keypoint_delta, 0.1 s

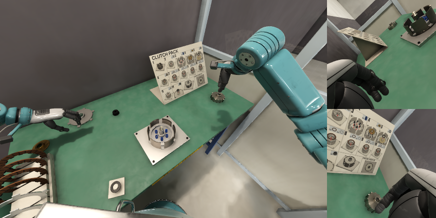R 238 297 400, 1 100 4, 27 -4 96, 9, tips 15 30 125, 15 63 126, 6 44 74. L -425 453 311, 21 97 12, -78 24 -58, 42, tips 15 -18 125, 24 -75 125, 6 -75 125. Base. Camera 545, 0 74 68, 100 0 0

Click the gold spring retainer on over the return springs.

R500500500501500504499500496t500500500i500500500m500500500 L454514484487501484489507498t500500499i500500500m500500500 B500500500
